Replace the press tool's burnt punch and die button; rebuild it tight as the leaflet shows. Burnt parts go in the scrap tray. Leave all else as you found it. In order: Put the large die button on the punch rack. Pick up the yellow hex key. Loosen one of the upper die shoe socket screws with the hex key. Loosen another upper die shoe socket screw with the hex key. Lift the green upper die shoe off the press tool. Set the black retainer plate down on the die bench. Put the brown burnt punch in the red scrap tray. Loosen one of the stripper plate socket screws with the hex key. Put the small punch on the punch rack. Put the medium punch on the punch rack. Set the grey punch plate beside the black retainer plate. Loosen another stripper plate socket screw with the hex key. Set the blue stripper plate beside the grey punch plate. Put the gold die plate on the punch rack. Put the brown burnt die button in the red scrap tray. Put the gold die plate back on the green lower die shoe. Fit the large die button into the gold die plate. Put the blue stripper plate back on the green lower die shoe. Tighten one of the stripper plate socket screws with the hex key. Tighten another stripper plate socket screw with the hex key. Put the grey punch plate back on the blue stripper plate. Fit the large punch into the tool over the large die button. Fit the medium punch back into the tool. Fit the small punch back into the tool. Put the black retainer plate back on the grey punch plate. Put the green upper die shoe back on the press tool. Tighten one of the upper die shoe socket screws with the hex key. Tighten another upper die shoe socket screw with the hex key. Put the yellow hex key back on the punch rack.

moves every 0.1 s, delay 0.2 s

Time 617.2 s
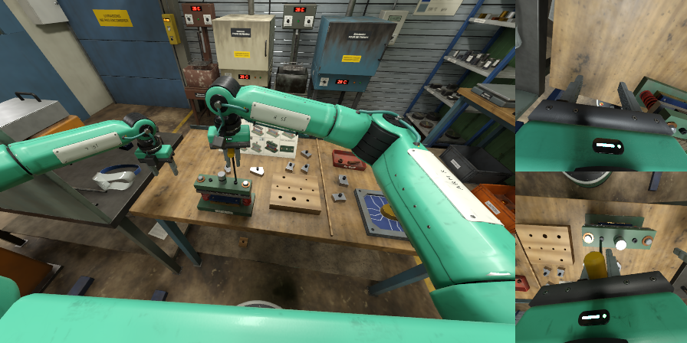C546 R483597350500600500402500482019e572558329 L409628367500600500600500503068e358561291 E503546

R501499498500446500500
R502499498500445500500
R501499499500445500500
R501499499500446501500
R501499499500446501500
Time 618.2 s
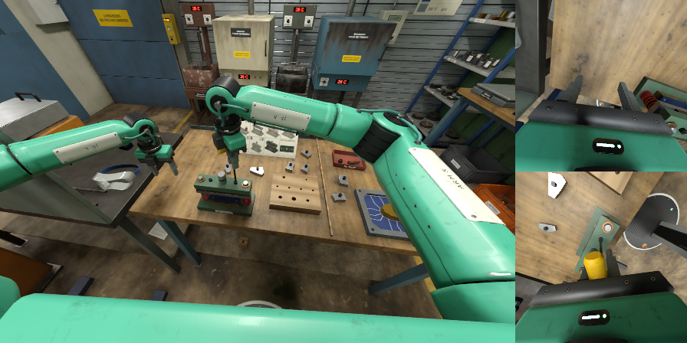C546 R483597350500600500559500419019e573557329 L409628367500600500600500503068e358561291 E503546

R501499499500445500500
R501499499500445501500
R501499499500445501500
R501499498501446500500
R501499498501450500500
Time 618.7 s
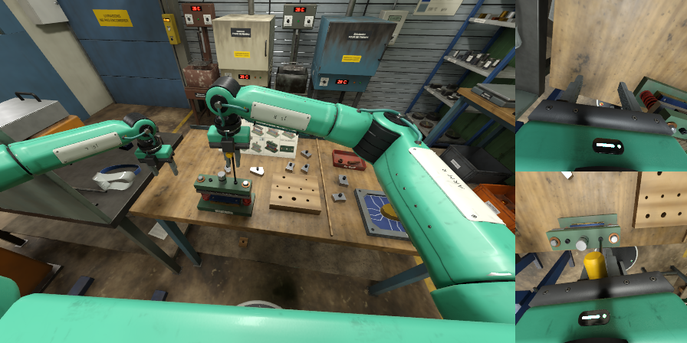C546 R483597350500600500600500507019e573557329 L409628367500600500600500503068e358561291 E503546

R501499499500468500500
R501499499500488500500
hold
hold
R502503499500500500500
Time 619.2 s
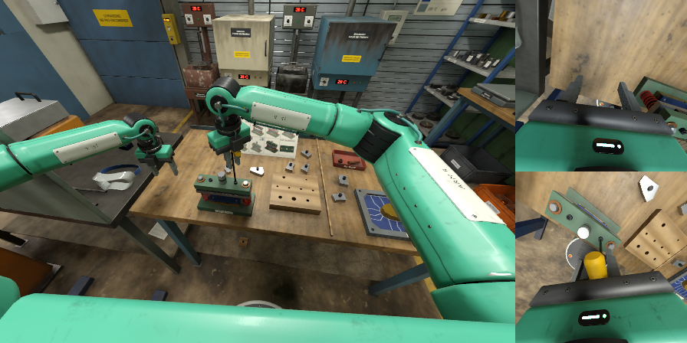C546 R483597350500600501579499561019e573557329 L409628367500600500600500503068e358561291 E503546

R503507499
R502506499
R502503499
hold
hold
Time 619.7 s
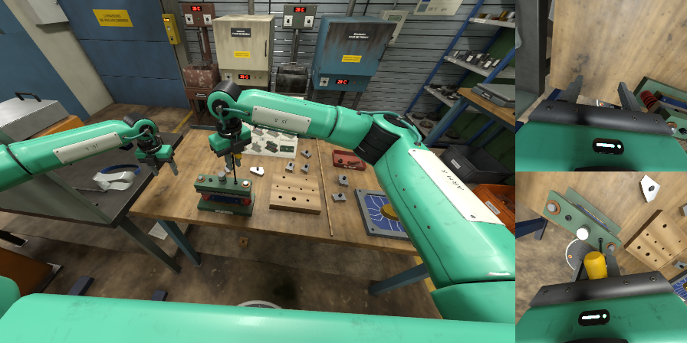C546 R483599350500600501579500561019e573558329 L409628367500600500600500503068e357561291 E503546

R502500499500523500500
R502500499500545500500e497504501
R501500499500555499500
R500500499500556499500
R500500500500556500500
R501500500500555501500
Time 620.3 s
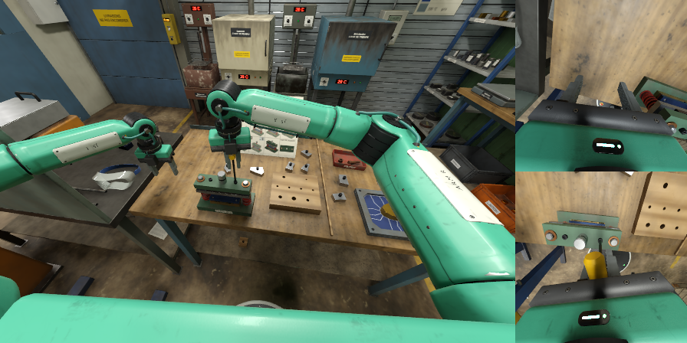C546 R483599350501600500600499502019e573558329 L409627367500600500600500503068e357560291 E503546

R501500500501555501500
R501500500501556500500
R501500501501556500500e498504500
R501500501501556499500
R501500500501556499500
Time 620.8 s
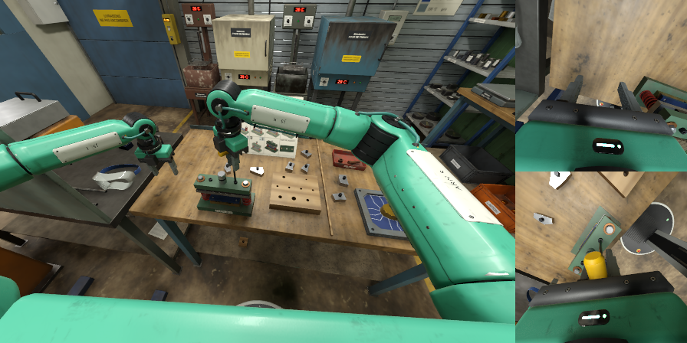C546 R483599350500600499554499416019e573558329 L409627367500600500600500503068e358560291 E503546

R502500500501556499500
R502500500501555500500
R502500500501555499500
R501500499500555499500e497505500
R501500499500556500500
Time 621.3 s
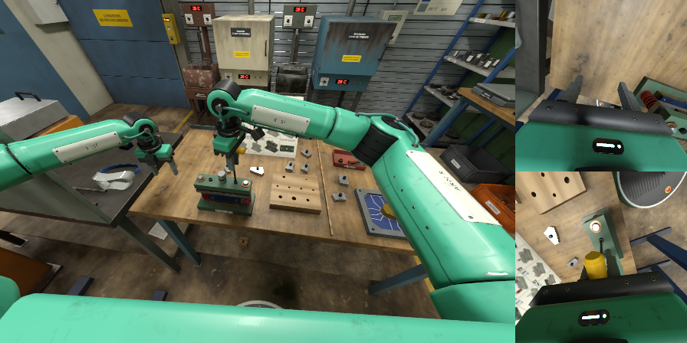C546 R483599350500600500456500410019e573559329 L409627367500600500600500503068e358560291 E503546

R501500499500556500500
R501500499501556500500e501488500 Le501500502
R500500499501556500500
R501500499501555500500
R501500500500555500500
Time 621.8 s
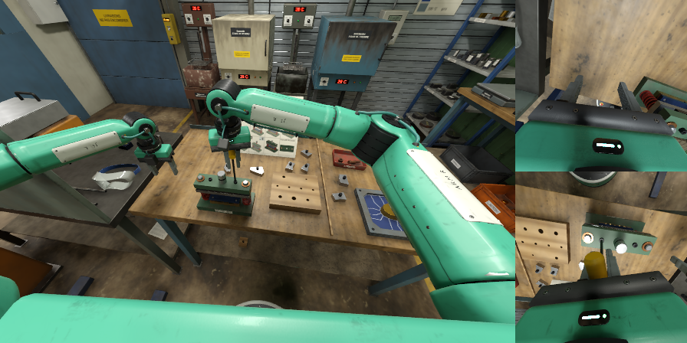C546 R483599350500600500400500492019e572558329 L409627367500600500600500503068e357560291 E503546

R501500500500556500500
R501500500501556500500
R501500500501556500500
R501500500501556500500
R502500500500552499500
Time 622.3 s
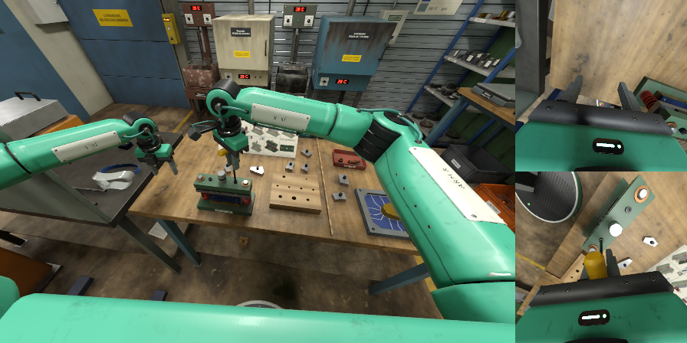C546 R483599350500600500441500581019e573556329 L409627367500600500600500503068e358560291 E503546

R502500499500532499500
R502500499501512500500
R502500499501502500500
hold
R501499499500498499500
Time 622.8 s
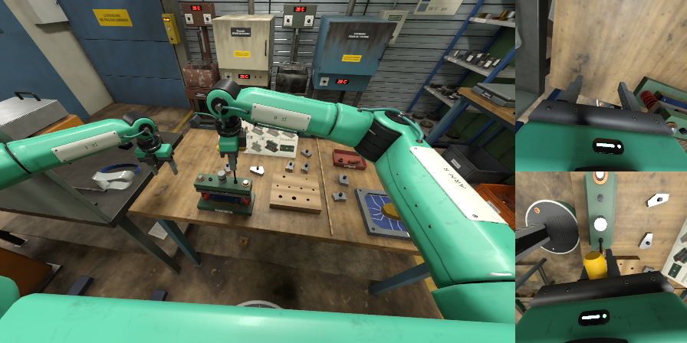C546 R483599350500600501498499600019e573556329 L409627367500600500600500503068e358560291 E503546

R501495499500494499500
R501490499500486500500
R502490499501469500500
R502495498501454500500
R502499498500447500500
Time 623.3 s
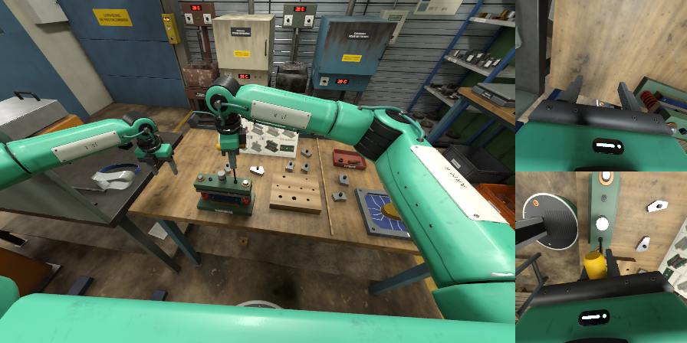C546 R483596350500600500482500598019e573555329 L409627367500600500600500503068e358560291 E503546

R501500499500446500500
R501499499500446500500
R502499498500446500500
R502499498501446501500
R502499498501446501500
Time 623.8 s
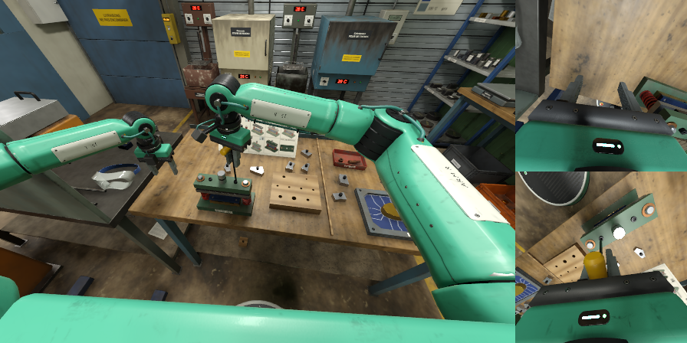C546 R483596350501600500409501541019e573555329 L409627367500600500600500503068e357560291 E503546

R501499499500445500500
R501499499500445500500
R501499499500446500500
R501499499500446500500
R501499498500445500500
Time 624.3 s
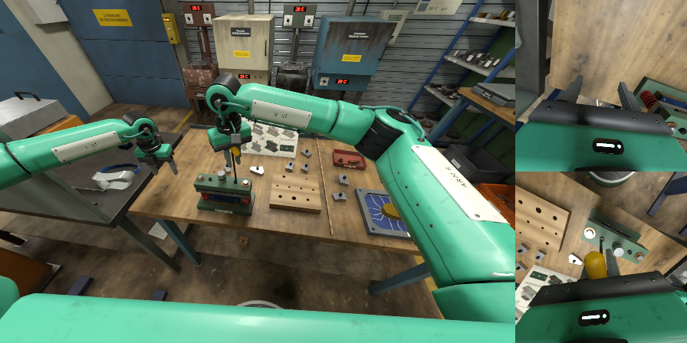C546 R484596350500600500417501445019e573555329 L409627367500600500600500503068e358560291 E503546

R501499498500445501500
R501499499500445501500
R501499499501446500500
R501499499501446500500
R501499499500446500500
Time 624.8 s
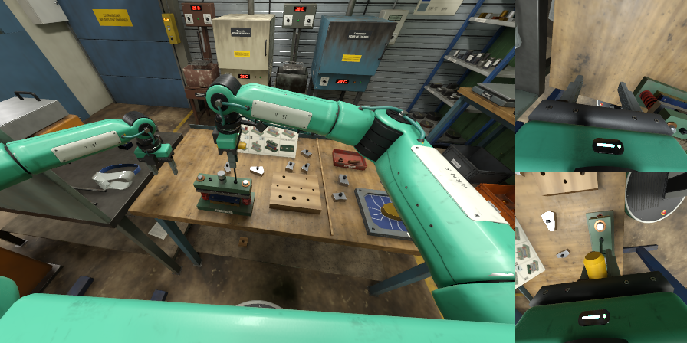C546 R483596350500600500503500400019e573555329 L409627367500600500600500503068e357560291 E503546

R501499499500446500500
R501499498500446500500
R501499498500445500500
R501499499500445500500
R501499499500446500500
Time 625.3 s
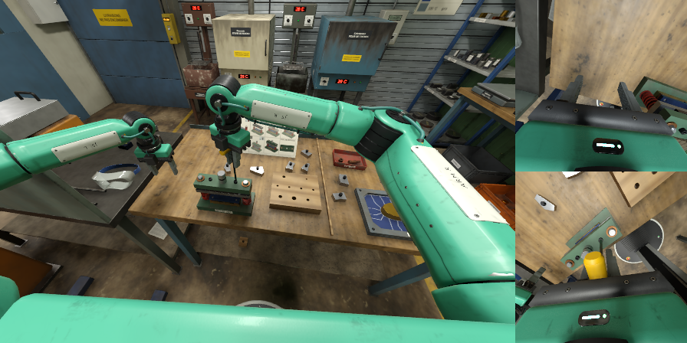C546 R483596350501600501586500448019e573555329 L409627367500600500600500503068e357560291 E503546

R501499499500446500500
R501499499500446500500
R501499499500449500500
R501499498500468500500
R501499498500488500500
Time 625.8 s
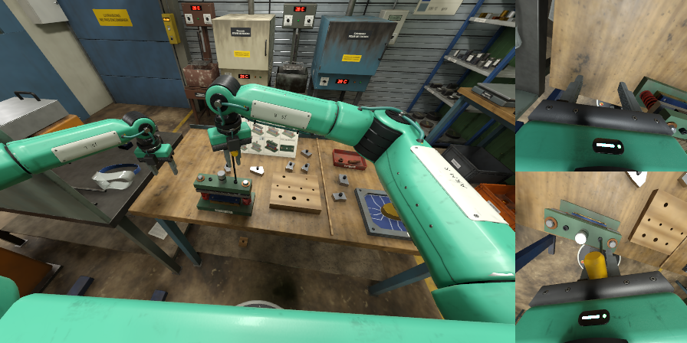C546 R483597350501600500590499544019e573555329 L409627367500600500600500503068e357560291 E503546

hold
hold
R501503499
R501507498
R501506498
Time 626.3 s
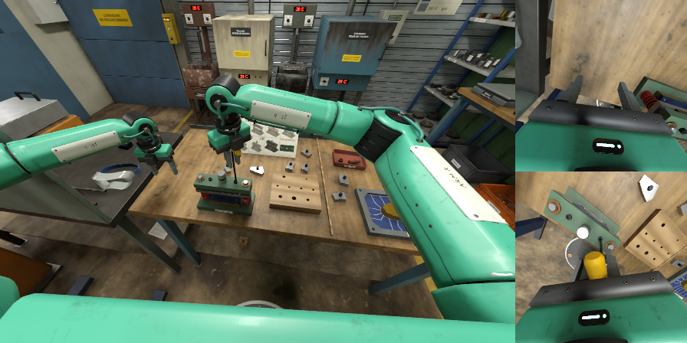C546 R483597350501600500579499561019e573555329 L409627367500600500600500503068e357560291 E503546

hold
R501505499
hold
R501504499
R501500499
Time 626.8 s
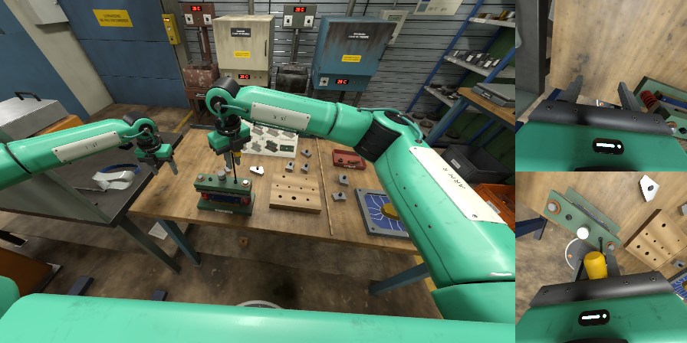C546 R483598350501600501579499561019e573556329 L409627368500600500600500503068e357560291 E503546

R501496499
hold
R501496498
hold
hold
hold
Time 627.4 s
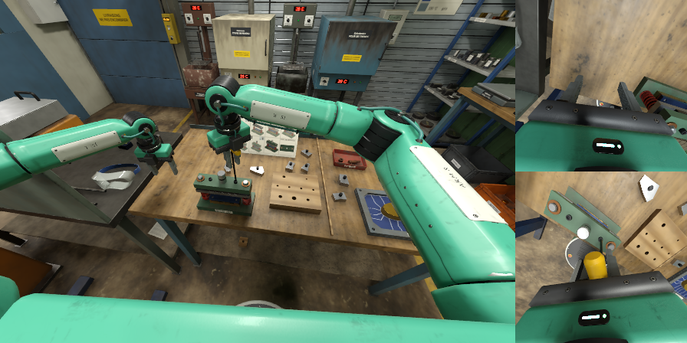C546 R483597350501600500579499561019e572555329 L409627367500600500600500503068e357560291 E503546

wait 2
R501504499500499501500
R500508499
R501506499
hold
R501501498
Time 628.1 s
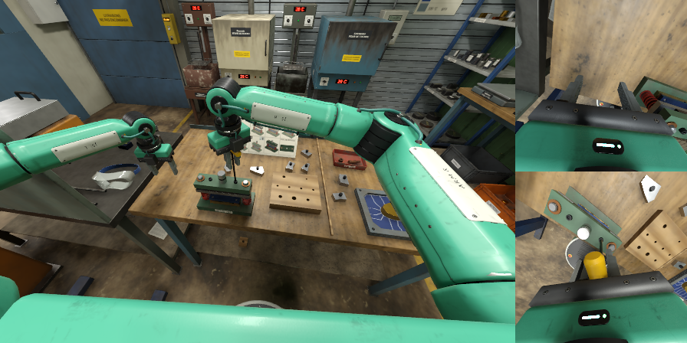C546 R483598350500600500579500561019e573557329 L409627367500600500600500503068e357560291 E503546

hold
R501501499500504500500
R501501499500523500500
R501501499500544500500
R501501499500554500500
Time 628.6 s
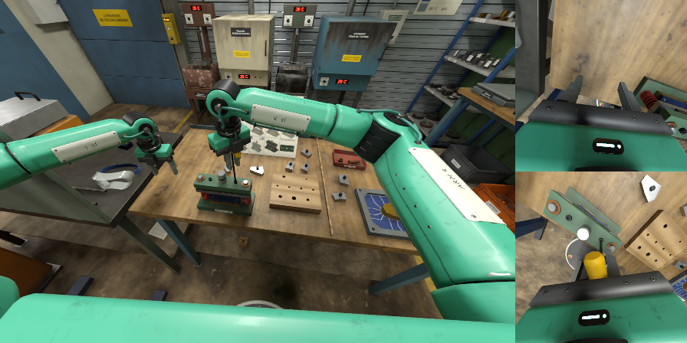C546 R483599350500600500580500560019e573557329 L409627367500600500600500503068e357560291 E503546

R501501500500556500500
R501501500500556500500
R501501500500556500500
R501501500500556500500
R501501500501556500500e499506501
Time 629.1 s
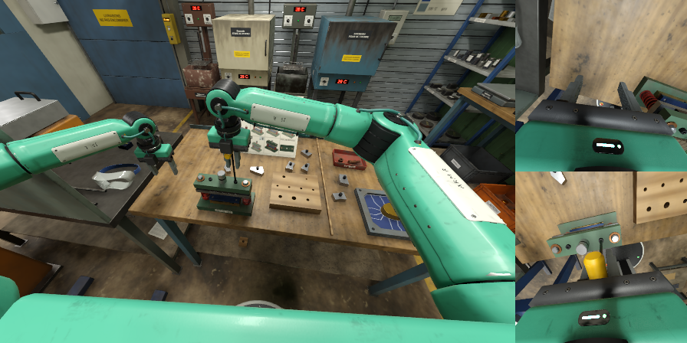C546 R483599350500600500596500473019e573556329 L409627367500600500600500503068e357560291 E503546

R501501500501556500500
R502501500500557500500
R502501499500557500500
R501501499500556500500
R501501499500556500500
